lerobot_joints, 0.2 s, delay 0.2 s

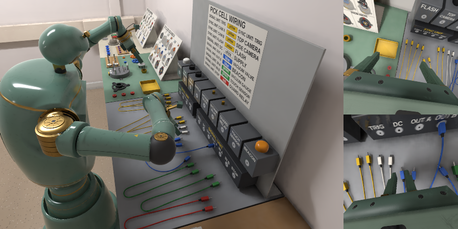R joints 100 29 -95 116 84 -97 112, 534 -69 61, 50 7 -87, 14 -99 0, 22. L joints 97 84 -50 126 128 -117 80, 454 382 255, 50 0 -87, 0 -100 0, 110. Torso joints 227. Camera 281 -844 742, 23 78 -58, 96 -29 0
{"right_j1.pos": 100.1, "right_j2.pos": 29.1, "right_j3.pos": -95.1, "right_j4.pos": 115.9, "right_j5.pos": 84.2, "right_j6.pos": -96.6, "right_j7.pos": 112.4, "right_grip.pos": 20, "left_j1.pos": 96.6, "left_j2.pos": 83.7, "left_j3.pos": -50.2, "left_j4.pos": 126.4, "left_j5.pos": 128.3, "left_j6.pos": -116.8, "left_j7.pos": 80.3, "left_grip.pos": 100, "t1.pos": 227.4}

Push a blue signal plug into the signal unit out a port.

{"right_j1.pos": 99.6, "right_j2.pos": 29.1, "right_j3.pos": -95.3, "right_j4.pos": 115.6, "right_j5.pos": 83.5, "right_j6.pos": -96.4, "right_j7.pos": 112.7, "right_grip.pos": 26, "left_j1.pos": 96.6, "left_j2.pos": 83.7, "left_j3.pos": -50.2, "left_j4.pos": 126.4, "left_j5.pos": 128.3, "left_j6.pos": -116.7, "left_j7.pos": 80.2, "left_grip.pos": 100, "t1.pos": 227.5}
